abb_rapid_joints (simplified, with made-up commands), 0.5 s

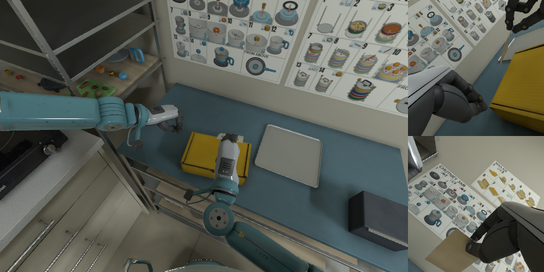R joints 7 8 -56 101 -91 -71 87, 451 -75 173, 85 -24 -46, 45 -12 89, 0, tips 15 41 123, 16 54 124, 7 45 64. L joints 88 39 -117 93 52 -6 35, 525 88 132, 16 -25 -96, -59 75 -29, 0, tips 13 -49 121, 21 -46 124, 5 -50 125. Torso joints 392. Base. Head 0 52. Camera 118 0 621, 61 0 -79, 0 -100 0
T_ROB_R: MoveAbsJ [6.8,8.4,-55.6,101.2,-90.7,-71.3,86.9], v10, fine, tool0;
T_ROB_R: g_MoveTo 0.0;
T_ROB_R: Set_thumb [15.3,41.3,123.0];
T_ROB_R: Set_index [16.5,53.5,124.3];
T_ROB_R: Set_middle [6.5,44.7,64.0];
T_ROB_L: MoveAbsJ [87.8,38.9,-117.3,93.1,51.8,-6.0,35.1], v10, fine, tool0;
T_ROB_L: g_MoveTo 0.0;
T_ROB_L: Set_thumb [13.3,-49.5,121.3];
T_ROB_L: Set_index [21.3,-46.1,123.7];
T_ROB_L: Set_middle [4.6,-49.9,124.7];
Set_torso [391.9];
Set_base [0.0,0.0,0.0];
Set_head [0.0,52.0];

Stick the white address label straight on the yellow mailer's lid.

T_ROB_R: MoveAbsJ [10.2,3.6,-56.0,94.3,-90.6,-70.3,88.4], v80, fine, tool0;
T_ROB_R: Set_thumb [15.7,44.1,122.1];
T_ROB_R: Set_index [16.5,51.5,123.5];
T_ROB_R: Set_middle [6.5,44.1,63.7];
T_ROB_L: MoveAbsJ [98.5,26.7,-136.3,84.1,56.8,10.9,38.7], v200, fine, tool0;
T_ROB_L: Set_thumb [20.2,-77.4,104.3];
T_ROB_L: Set_index [18.4,-26.2,111.8];
T_ROB_L: Set_middle [5.0,-37.8,117.8];
Set_base [-0.1,0.1,0.0];
Set_head [0.1,52.0];
